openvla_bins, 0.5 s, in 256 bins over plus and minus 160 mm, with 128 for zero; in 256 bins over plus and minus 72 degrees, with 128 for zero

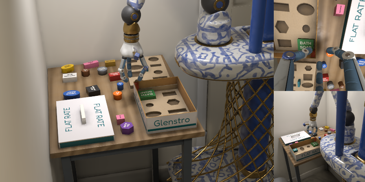R -19 -57 1813, 1 92 39, -96 -10 27, 46, tips 0 -31 147, 27 16 147, -27 16 147. Base. Camera 959, -5 -87 -50

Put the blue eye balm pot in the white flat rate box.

91 122 203 137 127 124 82 128 128 128 128 128 128 128 128 128 128 128 128
